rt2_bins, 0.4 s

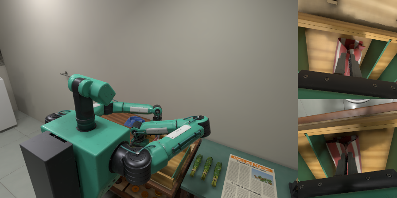R 416 -75 110, 14 -15 -98, -3 99 -16, 4. L 639 -68 112, -14 -16 -98, 3 -99 15, 11. Base. Camera -356 -516 912, 80 44 -41, 50 -87 5

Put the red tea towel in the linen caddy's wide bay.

0 129 143 114 118 127 129 248 127 142 114 118 126 128 242 128 128 128
